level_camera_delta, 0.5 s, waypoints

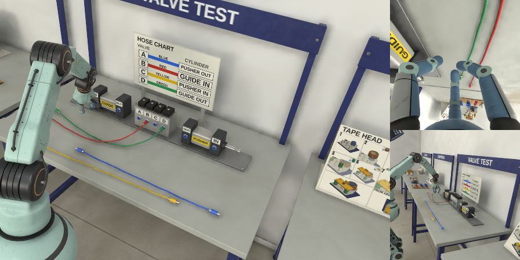R -433 932 1327, -18 94 30, -88 -2 -47, 22, tips 0 -34 147, 10 6 146, -10 6 147. Base. Camera 1032, 6 60 80, 99 -11 0

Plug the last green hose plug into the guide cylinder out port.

R356551566498452499500t500500500i500499500m500500500 B500500500
